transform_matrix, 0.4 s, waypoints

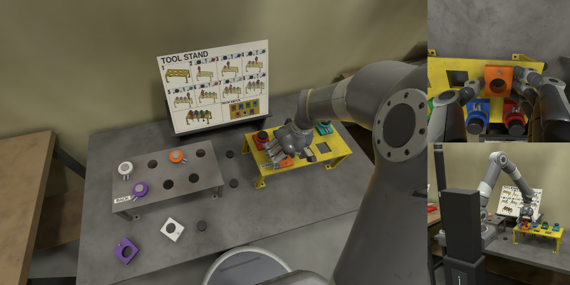R 506 -204 168, 0 1 -100, 1 100 1, 53, tips 0 -40 176, 30 36 178, 0 36 178, -30 36 178. Base. Camera 222 151 839, 52 -14 -84, -27 -96 0
matrix: -1.000 0.014 -0.005 0.506 0.014 1.000 0.010 -0.204 0.005 0.010 -1.000 0.168; gripper: 0.053; thumb: 0.000 -0.040 0.176; index: 0.030 0.036 0.178; middle: 0.000 0.036 0.178; ring: -0.030 0.036 0.178
base: 0.000 0.000 0.000

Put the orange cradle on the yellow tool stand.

matrix: -1.000 0.013 -0.005 0.506 0.013 1.000 0.012 -0.204 0.006 0.012 -1.000 0.168; gripper: 0.062; thumb: 0.000 -0.045 0.176; index: 0.030 0.042 0.178; middle: 0.000 0.042 0.178; ring: -0.030 0.042 0.178
